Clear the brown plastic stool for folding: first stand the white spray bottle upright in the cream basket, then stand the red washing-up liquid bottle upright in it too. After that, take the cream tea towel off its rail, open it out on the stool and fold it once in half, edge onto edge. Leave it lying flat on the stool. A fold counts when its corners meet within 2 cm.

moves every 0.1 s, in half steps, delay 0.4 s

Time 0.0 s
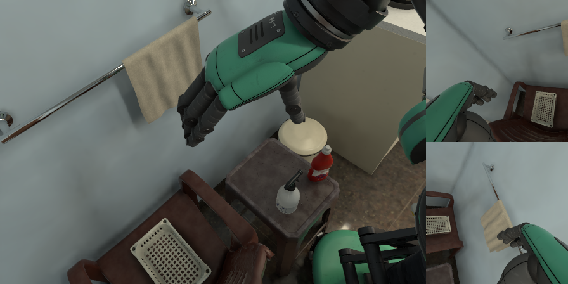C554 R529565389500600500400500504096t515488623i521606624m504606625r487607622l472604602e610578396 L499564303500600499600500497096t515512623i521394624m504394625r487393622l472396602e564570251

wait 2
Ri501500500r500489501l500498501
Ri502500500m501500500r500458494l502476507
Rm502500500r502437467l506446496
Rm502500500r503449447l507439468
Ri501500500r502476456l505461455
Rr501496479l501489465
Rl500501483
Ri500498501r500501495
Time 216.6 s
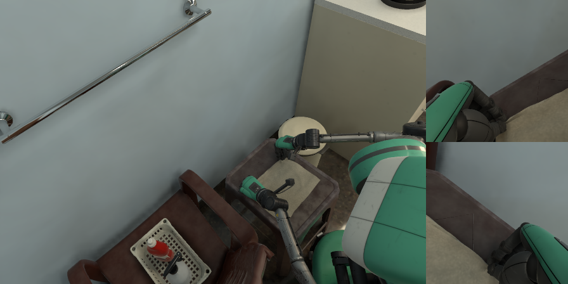C554 R541771417496600494427501568000t516541624i521550626m503545624r488547622l473549609e643704385 L506771383488594533565533431000t516459624i522449626m504452626r488453622l473451609e544718268

R496498505t500493501i500506500l500504499 L499498502t499508501i499493500m500494500r501495500l501497499
R498498503t500499500i500501500m500502500 Lt500501500i499498500m500498500
R498496503t500501500i500499501r500501500 L500496500
R498496503m500499500 Ll500499500
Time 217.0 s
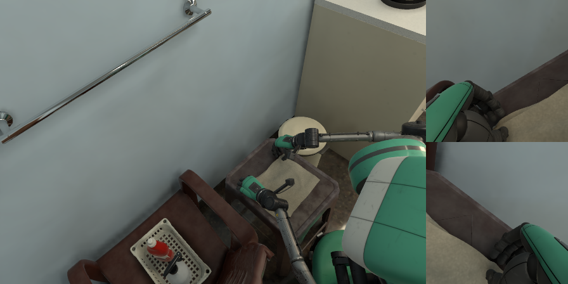C554 R540771417496600494427501568022t515528624i521566625m503565625r487566622l472568610e642704386 L506771383488594533565533431021t515471624i522436626m504435625r487435622l472432610e544718268

R498498503
Ri500499500 L500498500
hold
hold
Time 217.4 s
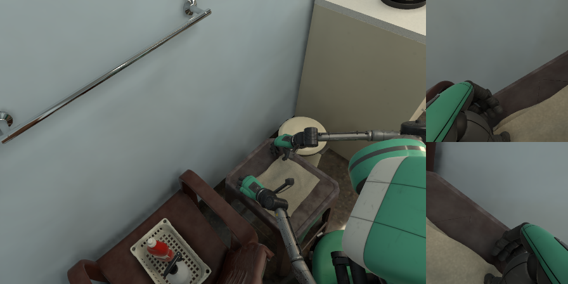C554 R540771418496600495427501568029t515525624i521569625m504569625r488569621l472571609e642704386 L506771383488594533565533431029t515475624i521432625m504431625r488432622l473430609e544717268

hold
R500494500 L500494500
R500486500 L500488500
R502478501 L501478498
R505472504502498501500 L504468495
R511468509506494505500 L506462492e482494481
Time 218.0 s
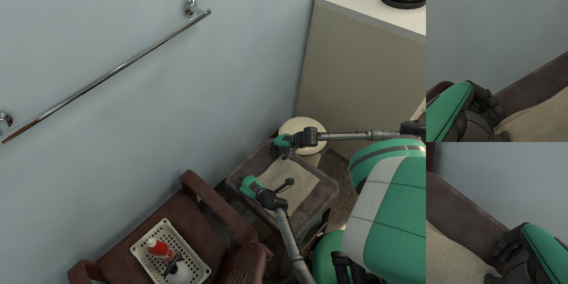C554 R539771419496600495427501568028t515525624i521568626m504568625r488569621l472571609e641704387 L506771383488594533565533431028t515475624i521432625m504431625r488432622l473429609e544717268

R521468512509490507500 L512460489e480494477
R535474517514484511500 L517464482
R544480522517478514500 L519466479
R551486526520476516500 L520470475502500501500
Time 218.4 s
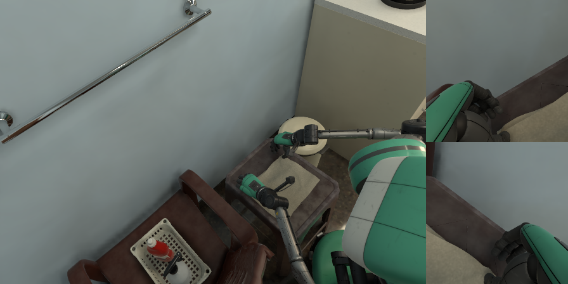C554 R540766419495600495426499568028t515525624i521568626m504568625r488569621l472571609e643702386 L506766382488594533565533431028t515475624i521432625m504431625r488432622l473429609e541717265

R553488527521476519500 L521472473
R556490526521476519500 L522474472
R553490527521476519500 L521472473e482494471
R542496521516480518500 L517478478502500501500e477486474
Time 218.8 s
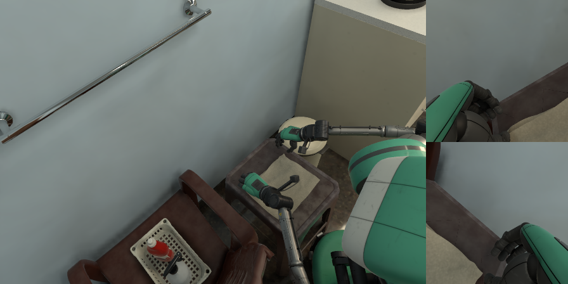C554 R547761423487599505419486557028t515525624i521568626m504568625r488569621l472571609e652693380 L510758379488593533565533431028t515475624i521432625m504431625r488432622l473429609e538718259

R529498515512484517500e497454513 L514486483e481486479
R524500512509486515500e504490495 L514492486
R526504506508482516500e509516482 L517490482502502501500
R530512501508476522500e509532479 L520490478
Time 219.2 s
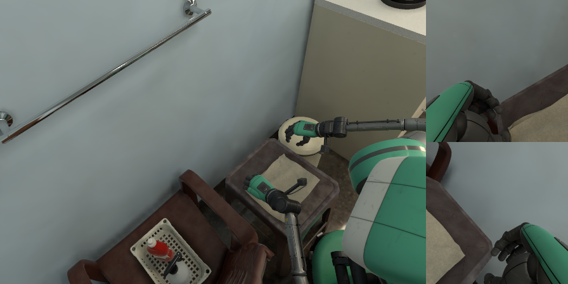C554 R558758429473595517413468539028t515525624i521568626m504568625r488569621l472571609e656676380 L514753373487593534564534432028t515475624i521432625m504431625r488432622l473429609e535717253

R531514499508474525500 L520492472502500504500
R528516500507474526500 L521492473
R527516501507474526500 L521494473503500502500e514520473
R527518501507474526500 L521494473503500502500
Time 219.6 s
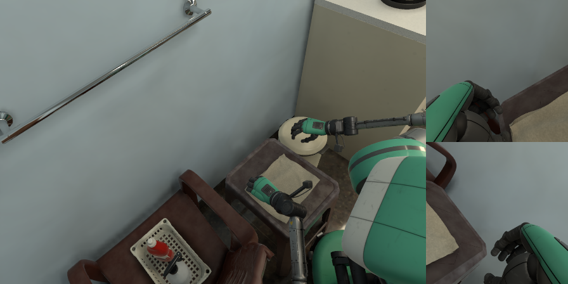C554 R563759431459589519414456525028t515525624i521568626m504568625r488569621l472571609e657677378 L517751369486592536564536432028t515475624i521432625m504431625r488432622l473429609e534718248

R527518501509474527500 L521494473503500502500
R526518500507474526500 L521494473503500502500
R524516499506476525500 L519494477503500502500
R521512499505480522500 L516494480502500504500
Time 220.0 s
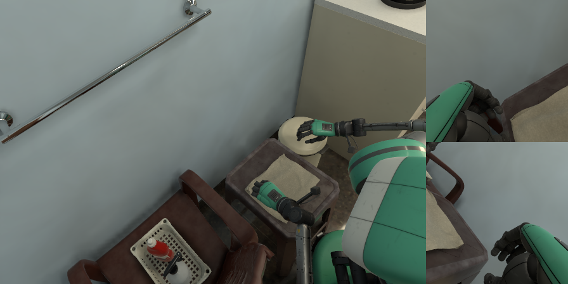C554 R568762430440579515421439506028t515525624i521568626m504568625r488569621l472571609e656685378 L521749363484591538563539433028t515475624i521432625m504431625r488432622l473429609e536721242

R516510500505484517500 L512496484
R510506500504488511500 L509498489
R504504501 L505500494500500500500
L502500497
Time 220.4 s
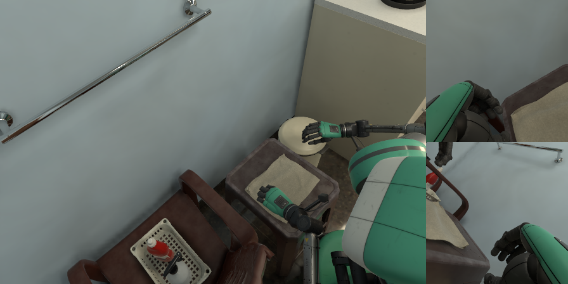C554 R572765430426567508432427491028t515525624i521568626m504568625r488569621l472571609e652692380 L525748359483590540562541434028t515475624i521432625m504431625r488432622l473429609e537723238

hold
hold
Ri500501500m500501500
R501496496500498497500t500498500i500503500m500503500r500502500l501502500
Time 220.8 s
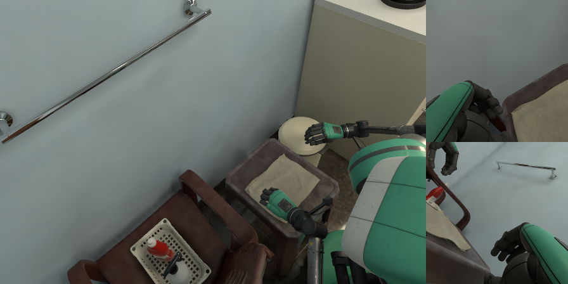C554 R575766430420560503440422483028t515525624i521568626m504568625r488569621l472571609e649698382 L526747356481590540562542434028t515475624i521432625m504431625r488432622l473429609e538724236

R502494488502494494500
R501490480503492487500t500498500l500502500
R500486472504488483500
R500482462506484477500
R501480457506482474500e517436501
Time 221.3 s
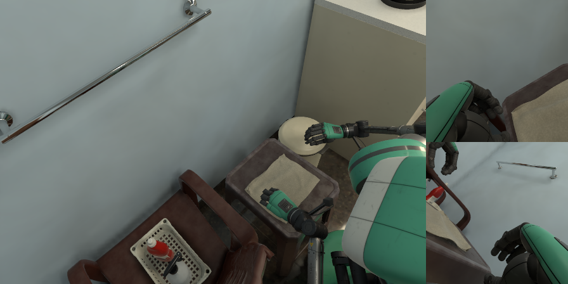C554 R575766429421561503440422483029t515525624i521569626m504569625r488569621l472571609e649697382 L526747356482590540562542434028t515475624i521432625m504431625r488432622l473429609e538724236

R500478452505480471500e517440495
R500480452506480469500e516446490
R500484449506480469500e512448492
R497488446508480471500e512460489
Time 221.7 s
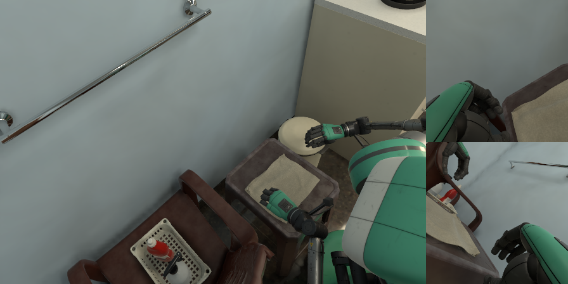C554 R575764424429570498432431476033t515523624i521571626m504571625r488571621l472573609e652688383 L526747356482590540562542434028t515475624i521432625m504431625r488432622l473429609e538724236

R495496442508480471500e513478480
R492502440510482472500e513492477
R490510436510482472500e511498480
R490512433511480470500e507500488
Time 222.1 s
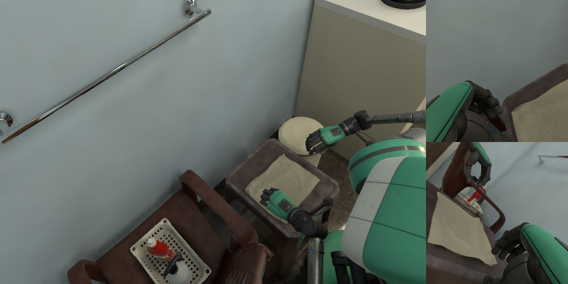C554 R575760412449586492422450461033t515523624i521571626m504571625r488571621l472573609e655674381 L526747356482590540562542434028t515475624i521432625m504431625r488432622l473429609e538724236

R491516434511480470500e502502497
R491516437511482473500e498500506
R491520447510486477500e493502512
R494522457507488482500e491502518
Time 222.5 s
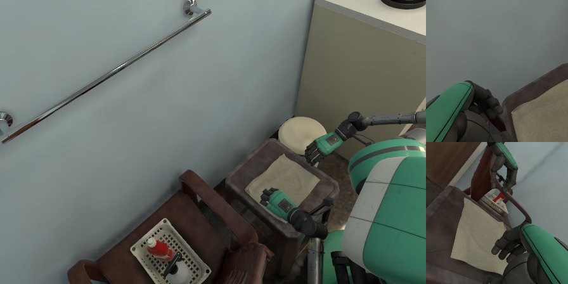C554 R574762399469595493420470448033t515523624i521571626m504571625r488571621l472573609e658673377 L526747356482590540562542434028t515475624i521432625m504431625r488432622l473429609e538724236

R495522471504492488500e490508515
R497518482502496494500e495510509
R499514492501498496500e500518500
R500510497e502520494
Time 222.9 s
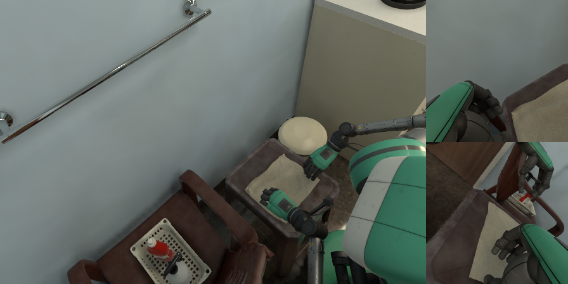C554 R573766388486599497423487438033t515523624i521571626m504571625r488571621l472573609e657673378 L527747356482590540562542434028t515475624i521432625m504431625r488432622l473429609e538723236

R500506500500500500500e502512494
hold
hold
hold
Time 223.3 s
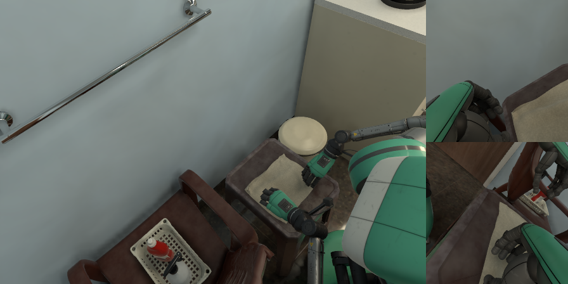C554 R572770384493600499424494435033t515523624i521571626m504571625r488571621l472573609e656675380 L526747356482590540562542434028t515475624i521432625m504431625r488432622l473429609e538723236

R500504503e500510497
R499510504e502520494
R499514504e501526493
R499514504e501524493
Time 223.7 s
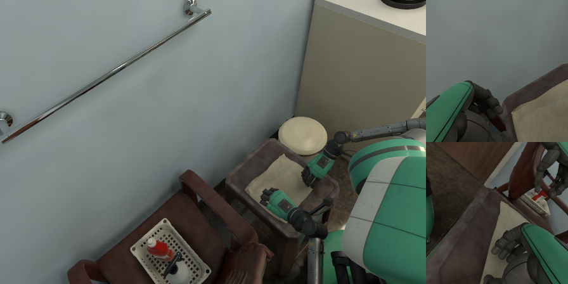C554 R572771384493600499424494435033t515523624i521571626m504571625r488571621l472573609e656677380 L526747356482590540562542434028t515475624i521432625m504431625r488432622l473429609e538724236

R500512503e500524490
R500510500e502520488
R500510500e502516491
Re500510497
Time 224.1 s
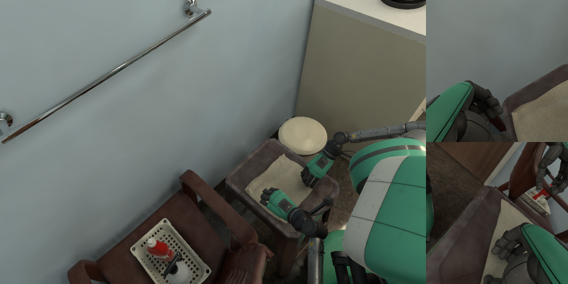C554 R572773385493600499424494435033t515523624i521571626m504571625r488571621l472573609e656680379 L527747356481590540562542434028t515475624i521432625m504431625r488432622l473429609e538723236

Rt500499501
hold
Rt499501501i500496500m500497500r500498500l500497500
R500510500t500504500i500494500m500495500r500495500l500495500e501514493
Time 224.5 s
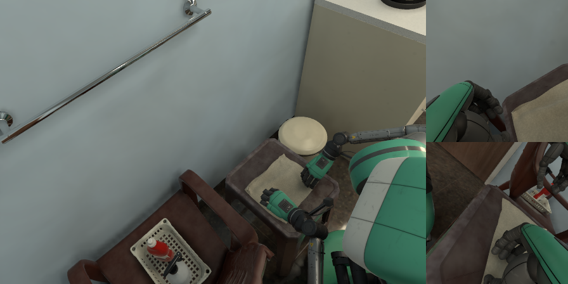C554 R572773385493600499424494435033t515523624i521571626m504571625r488571621l472573609e657683377 L527747356481590540562542434028t515475624i521432625m504431625r488432622l473429609e538723236

R498510499i500494500l500495500e500520490
R495510496t500504500i500494500m500495500r500495500l500495500e502526484
R494510495498500503500i500494500m500495500r500495500l500495500e502526484
R494510495496500505500t500504500i500494500m500495500l500495500e501528483
R494510495t500505500i500494500m500495500r500495500l501495500e500528484
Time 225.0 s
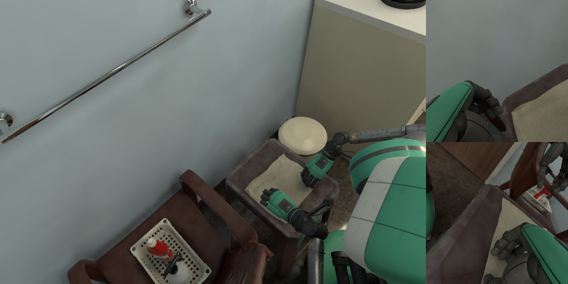C554 R572773385494600500424495435028t515524624i521567626m504568625r488568621l472570609e657684376 L527747356482590540562542434028t515475624i521432625m504431625r488432622l473429609e538723236

R494510495495500503500t500505500i500494500m500495500r500495500l501495500e499532482
R494512495493500505500t500506500i500493500m500495500r500495500l500495500e501528483
R497512495t501506500i500493500m500494500r500495500l500495500e498524486
R495512493496500505500t501507500i500493499m500494500r500495500l500495500e496518492
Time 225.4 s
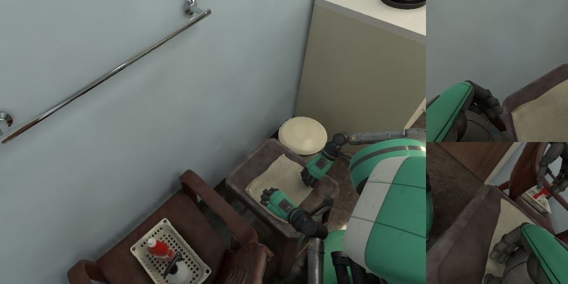C554 R571773384492600499424494435021t515525624i521560626m504562625r488562621l472564609e657688373 L527747356482590540562542434028t515475624i521432625m504431625r488432622l473429609e538724236

R494512495t501507500i500493498m500494500r500495500l500495500e497512498
R494512495t502508500m500494500r500495500l500495500
Rt501507500m500494500r500495500l500495500
R500512497t501507500r500495500l500495500
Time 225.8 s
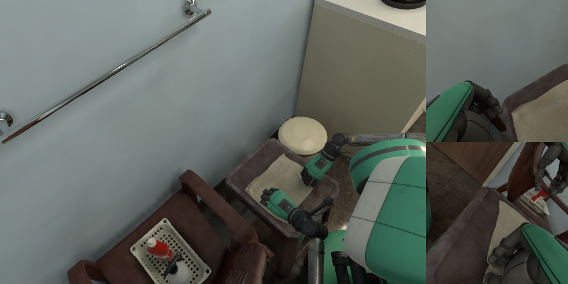C554 R570773383491600497425491435011t514528625i521552626m504555626r488556622l472558609e658691370 L527747356481590540562542434028t515475624i521432625m504431625r488432622l473429609e538724236

Rt501507499
Rt502508499
Rt502509499
hold
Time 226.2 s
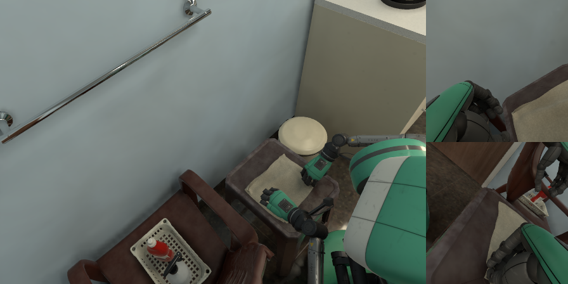C554 R569773383490599497425490435000t514534625i521547624m504548626r488550622l472551609e657691371 L527747356481590540562542434028t515475624i521432625m504431625r488432622l473429609e538723236

Rt502510497i500498499m501496498
Rt504525489i499490495m501492495
Rt506537480i498482491m502488493
R498506499t506538478i497481490m502487492
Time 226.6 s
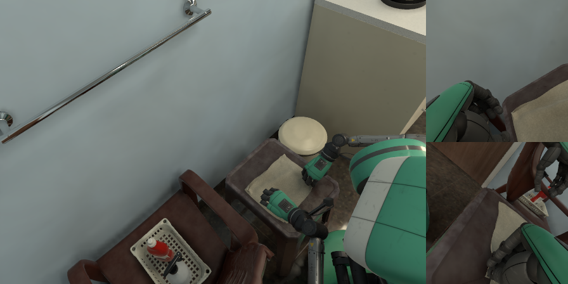C554 R569773383490599497425490435000t514537625i521547624m503549627r488547622l472549609e657691371 L527747356481590540562542434028t515475624i521432625m504431625r488432622l473429609e538723236

R500498500m503488493
R499490502t507534481
R497480500
R493474502t507532481
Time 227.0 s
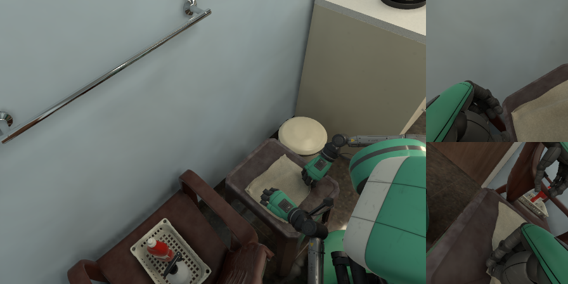C554 R569773382489599497425490435000t513543623i522546624m502548626r488547622l472549609e657692370 L527747356482590540562542434028t515475624i521432625m504431625r488432622l473429609e538723236

R490474503
R490478503
R492484501
hold
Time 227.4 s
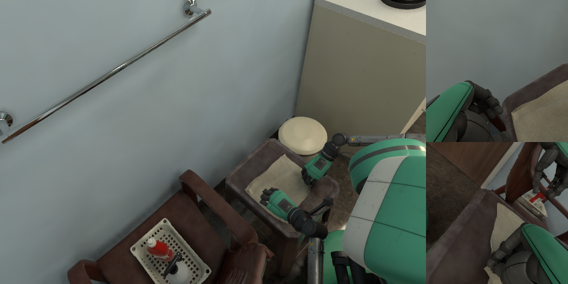C554 R568771383489599496425489435000t513546622i521547625m502549626r488547622l472549609e658690371 L526747356482590540562542434028t515475624i521432625m504431625r488432622l473429609e538723236

hold
hold
R498506499498498496500
R496514499496498492500
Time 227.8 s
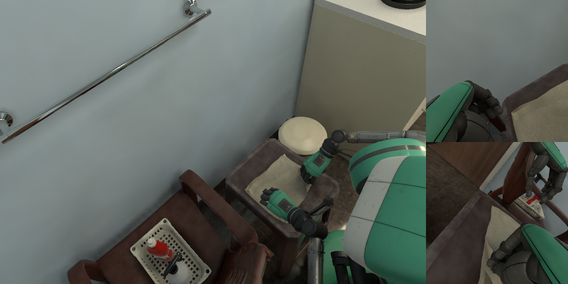C554 R567767383489599496425489435000t513546622i521547625m502549626r488547622l472549609e658690372 L527747356482590540562542434028t515475624i521432625m504431625r488432622l473429609e538723236

R492520497496500489500
R494524495497500488500
R495522496497500490500
R497520498
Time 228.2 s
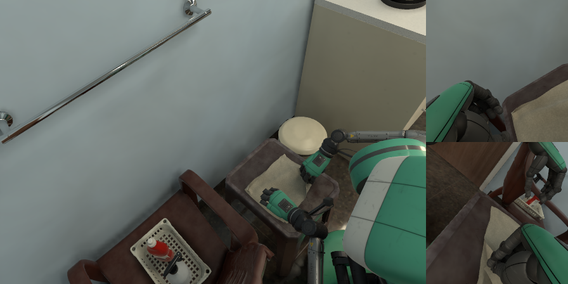C554 R566767383490599496425490435000t513546622i521547625m502549626r488547622l472549609e657690373 L527747356482590540562542434028t515475624i521432625m504431625r488432622l473429609e538723236

R498514499498500499500
R500510500t507531482
R503508502t506522489i498487494m502493495r500503500l500503500
R505508504t504503498i500502499m501503498r500508500l499508501
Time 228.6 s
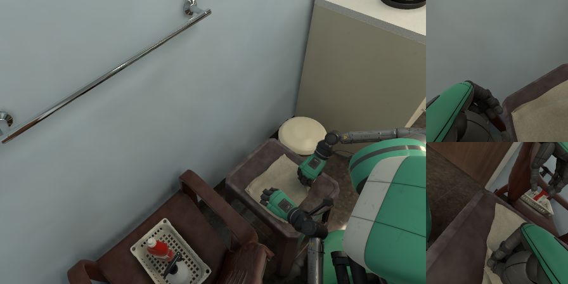C554 R565772382498600493424494435000t513546622i521547625m502549626r488547622l472549609e653691379 L526747356482590540562542434028t515475624i521432625m504431625r488432622l473429609e538723236

R506508505t502489501i500510501m501510499r500509500l501510500
R509506507t502486502i498512501m501510500l500509500
R511502509t503485503i499509501m500511502r500507500 L500498500
R511502509501500498500t502487503m502508502r500504500l500504500
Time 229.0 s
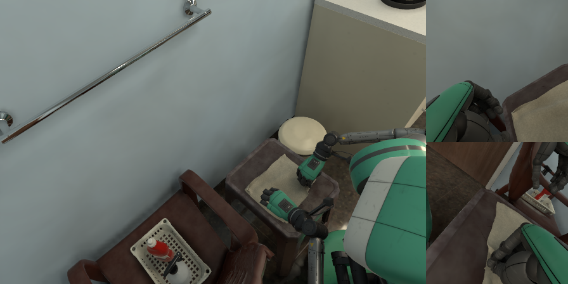C554 R565773382498600492424494435000t513546622i522547625m502549626r488548622l472549609e653692379 L527747356481590540562542434028t515475624i521432625m504431625r488432622l473429609e538723236

R509504507t501485502i500505500m502509501r500506500l500506500
R508504506502500497500t501486502i500503500l500504500
R508504506t500483502i500505500m501509500r500506500l500506500
R506504505t499485501m499502500
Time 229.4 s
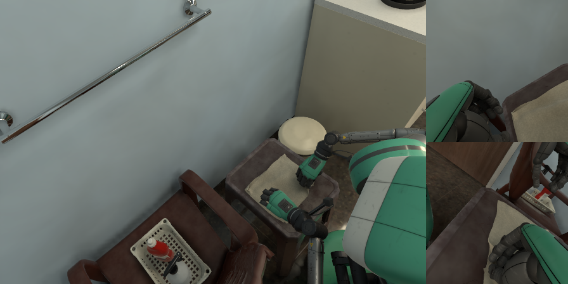C554 R567773384498600492424494435007t515538623i521559626m503560625r488558621l472560609e654691378 L526747356482590540562542434028t515475624i521432625m504431625r488432622l473429609e538723236

R508506506501500498500t499484501i500506500m499501500r500505500l500505500
R509506505t499486500r500504500l500504500
R508506506t499486500i500506500m500502500r500505500l500505500
R506506505i500505500
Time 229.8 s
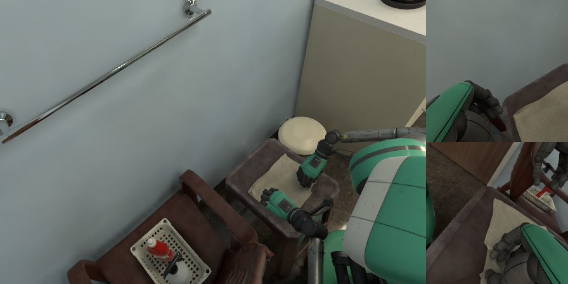C554 R568773385500600494424496435023t517528624i521563626m505569625r488564621l472566609e654691379 L526747356482590540562542434028t515475624i521432625m504431625r488432622l473429609e538723236

Rt499492501i500503500
R504504501500500500500t499496501i500499500m500499500r500499500l500499500
Rt500509500i500494499m500497499r500493500l500493500
Rt501520497i500490498m500495499
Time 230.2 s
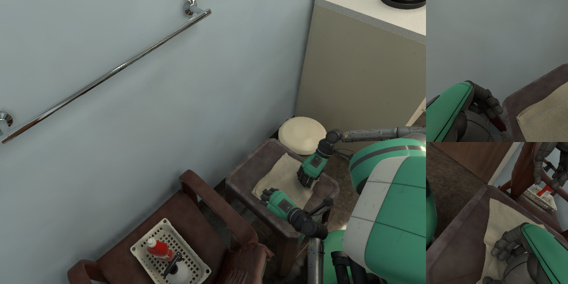C554 R569773386501600494424497435037t516518624i521569625m504569625r488570622l472572609e654690379 L526747356482590540562542434028t515475624i521432625m504431625r488432622l473429609e538723236

R502506501t502525495i500489497m500494498
Rt501518496m500495499r500496500l500496500
Rt500504500i500497500r500496500l500496500
Rt499496502i500500501m500498501r500495500l500495500
